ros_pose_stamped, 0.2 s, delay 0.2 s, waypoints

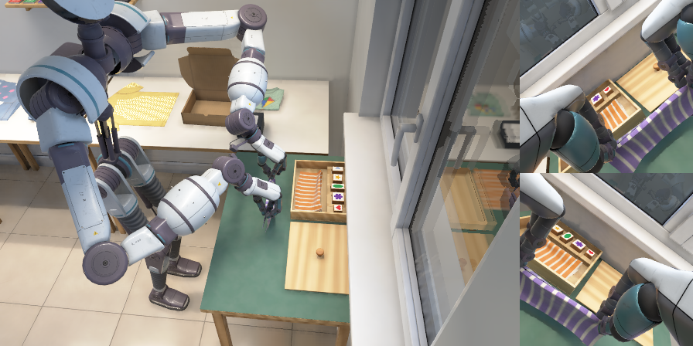R 592 -122 142, 1 -1 -100, 98 18 1, 0, tips 19 45 154, 30 60 154, 4 58 153. L 571 57 141, 1 1 -100, -100 3 -1, 0, tips 22 -47 151, 30 -55 152, 7 -58 153. Camera 837 -1026 1270, -20 68 -71, 97 23 -5
right_pose: {position: {x: 0.5916, y: -0.1218, z: 0.1420}, orientation: {x: 0.641, y: 0.767, z: 0.000, w: 0.005}}
right_gripper: {position: 0.0000}
right_thumb: {thumb_x: 0.0191, thumb_y: 0.0453, thumb_z: 0.1545}
right_index: {index_x: 0.0302, index_y: 0.0599, index_z: 0.1540}
right_middle: {middle_x: 0.0040, middle_y: 0.0581, middle_z: 0.1530}
left_pose: {position: {x: 0.5705, y: 0.0566, z: 0.1414}, orientation: {x: -0.697, y: 0.717, z: 0.002, w: 0.008}}
left_gripper: {position: 0.0000}
left_thumb: {thumb_x: 0.0222, thumb_y: -0.0468, thumb_z: 0.1511}
left_index: {index_x: 0.0302, index_y: -0.0548, index_z: 0.1522}
left_middle: {middle_x: 0.0066, middle_y: -0.0582, middle_z: 0.1532}

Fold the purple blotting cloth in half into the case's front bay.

right_pose: {position: {x: 0.5886, y: -0.0928, z: 0.1420}, orientation: {x: 0.653, y: 0.757, z: 0.000, w: 0.009}}
right_gripper: {position: 0.0005}
right_thumb: {thumb_x: 0.0256, thumb_y: 0.0848, thumb_z: 0.1367}
right_index: {index_x: 0.0278, index_y: 0.0382, index_z: 0.1432}
right_middle: {middle_x: 0.0066, middle_y: 0.0492, middle_z: 0.1478}
left_pose: {position: {x: 0.5685, y: 0.0855, z: 0.1404}, orientation: {x: -0.693, y: 0.721, z: 0.004, w: 0.005}}
left_thumb: {thumb_x: 0.0247, thumb_y: -0.0720, thumb_z: 0.1407}
left_index: {index_x: 0.0280, index_y: -0.0399, index_z: 0.1445}
left_middle: {middle_x: 0.0067, middle_y: -0.0500, middle_z: 0.1488}
